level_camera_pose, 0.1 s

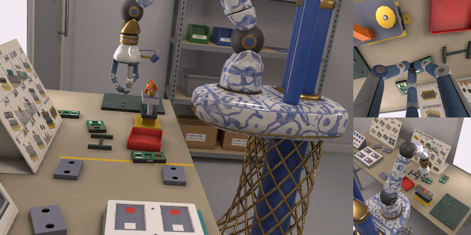R -138 300 1268, -1 100 0, -60 0 -80, 10, tips 0 -13 146, 11 6 146, -12 7 146. Base. Camera 426, 3 29 96, 99 -12 0
R466575567499600500440500420010t500500500i500500500m500500500 B500500500

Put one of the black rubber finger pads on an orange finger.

R468563569500600500443500418000t500506497i492496496m508495496
